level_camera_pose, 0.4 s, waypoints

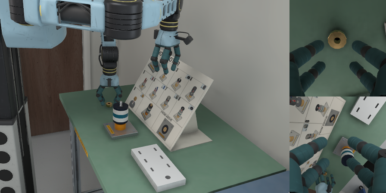R 91 377 1057, 0 100 0, -60 0 -80, 28, tips 19 -22 131, 19 22 131, -19 22 131, -19 -21 131. L -126 640 1309, 0 100 0, 100 0 8, 38, tips 19 28 131, 19 -27 131, -19 -27 131, -19 27 131. Base. Camera 677, 2 42 91, 100 -5 0
R523594514500600500440500420028t500500500i500500500m500500500r500500500 L468660577500600500600500508038t500500500i500500500m500500500r500500500 B500500500

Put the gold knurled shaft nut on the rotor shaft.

Rt500499500i500501500 L468665577500600500600500507039t500500501
